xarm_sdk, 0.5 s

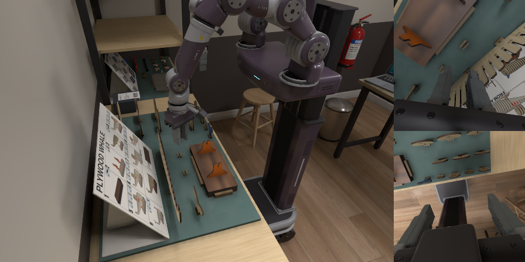R 321 -140 312, 0 0 -100, 0 -100 0, 94. L 481 173 168, 0 0 -100, 86 51 0, 27. Base. Camera 609 852 708, -21 -78 -59, -96 27 -1
right.set_servo_cartesian([321.0, -140.0, 311.8, -180.0, 0.1, 0.0])
right.set_gripper_position(850)
left.set_servo_cartesian([481.2, 172.5, 167.9, -179.9, 0.2, 120.7])
left.set_gripper_position(248)
base.move(0.0, 0.0, 0.0)

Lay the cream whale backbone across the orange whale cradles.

left.set_servo_cartesian([525.5, 186.8, 178.2, -180.2, 0.1, 100.1])
left.set_gripper_position(284)
base.move(0.1, 0.0, 0.0)
